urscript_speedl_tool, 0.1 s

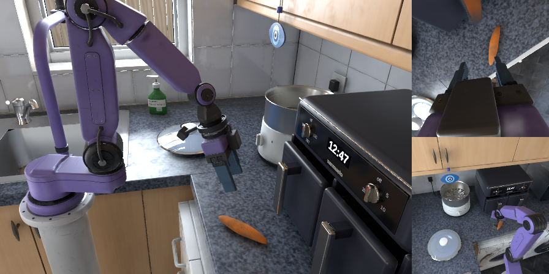R 64 446 633, 34 94 -9, -28 0 -96, 62. Camera 566, 0 47 88, 100 0 0

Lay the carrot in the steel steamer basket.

speedl(in_tool([0.063, 0.093, 0.043, -0.23, -0.04, 0.62]), a=5)
rq_move(87)
